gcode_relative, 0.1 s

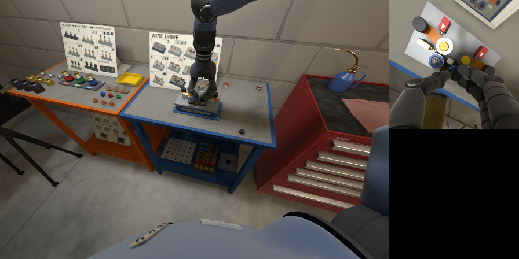R 688 -84 108, 0 0 -100, 18 -98 0, 15, tips 0 -19 177, 15 18 178, -15 18 178. Base. Camera 132 -10 536, 63 -4 -77, -7 -100 0

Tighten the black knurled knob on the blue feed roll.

G91 G1 X0.0 Y0.0 Z0.0 A0.0 B0.0 C0.0 S0.0
M100 (thumb) 0.0 8.5 -4.3
M100 (index) 0.0 -6.8 -2.5
M100 (middle) 0.0 -6.3 -2.9
